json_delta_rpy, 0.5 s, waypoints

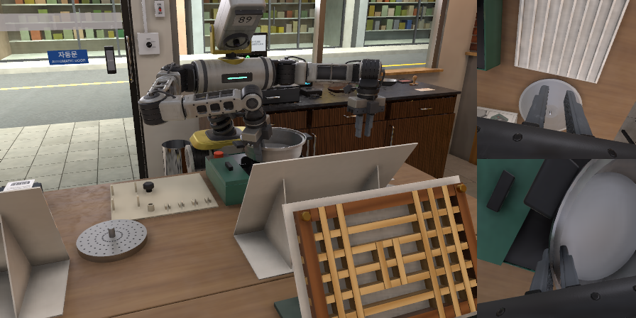R 397 -17 127, -22 23 -95, -66 68 32, 10. L 432 333 173, -1 0 -100, 1 100 0, 24. Base. Camera 1477 -443 564, -89 29 -36, 31 95 -1

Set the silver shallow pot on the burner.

{"right": {"position": {"x": -2.8, "y": 1.1, "z": 2.0}, "rotation": {"roll": 0.6, "pitch": 0.6, "yaw": 0.0}, "grip": 0.00}, "left": {"position": {"x": -0.2, "y": 0.0, "z": 0.3}}}
